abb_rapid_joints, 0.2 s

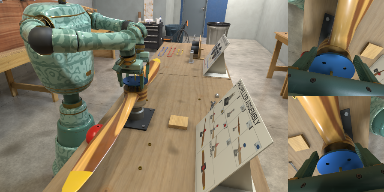R joints 98 50 -98 97 -106 89 111, 489 -226 1069, 2 22 -98, -100 3 -1, 88. L joints 87 -7 -82 64 -130 102 134, 485 -120 1071, 3 -18 -98, 99 11 1, 88. Torso joints 410. Base. Camera 753 -1037 1433, -22 87 -44, 97 25 0
T_ROB_R: MoveAbsJ [97.7,49.8,-98.3,97.2,-106.3,88.6,111.1], vmax, fine, tool0;
T_ROB_R: g_MoveTo 87.7;
T_ROB_L: MoveAbsJ [86.7,-6.6,-81.6,63.7,-130.1,101.9,134.1], vmax, fine, tool0;
T_ROB_L: g_MoveTo 87.8;
Set_torso [410.0];
Set_base [0.0,0.0,0.0];

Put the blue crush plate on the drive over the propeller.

T_ROB_R: MoveAbsJ [96.7,49.8,-98.2,97.3,-106.3,87.4,111.2], vmax, fine, tool0;
T_ROB_R: g_MoveTo 87.0;
T_ROB_L: MoveAbsJ [85.8,-6.5,-81.6,64.0,-130.5,100.8,134.7], vmax, fine, tool0;
T_ROB_L: g_MoveTo 87.0;
